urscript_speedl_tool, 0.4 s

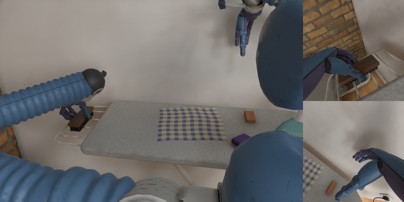R 307 257 920, 0 100 0, 20 0 98, 116, tips 15 -27 139, 23 111 142, 6 111 142, -11 111 137. L -294 512 921, 4 93 37, 98 3 -19, 47, tips 15 -14 146, 23 -76 142, 6 -76 142, -11 -76 138. Camera 1407, -2 44 90, 100 3 0

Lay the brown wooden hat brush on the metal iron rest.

speedl(in_tool([-0.001, 0.000, 0.000, 0.00, 0.00, 0.00]), a=5) # right
rq_move(0) # right
set_thumb([0.000, 0.000, 0.000]) # right
set_index([0.000, 0.000, 0.000]) # right
set_middle([0.000, 0.000, 0.000]) # right
set_ring([0.000, 0.000, 0.000]) # right
speedl(in_tool([0.001, 0.001, 0.000, 0.00, 0.00, 0.00]), a=5) # left
rq_move(147) # left
set_thumb([-0.005, 0.078, 0.002]) # left
set_index([0.005, -0.050, 0.010]) # left
set_middle([0.002, -0.030, 0.008]) # left
set_ring([0.000, -0.017, 0.003]) # left
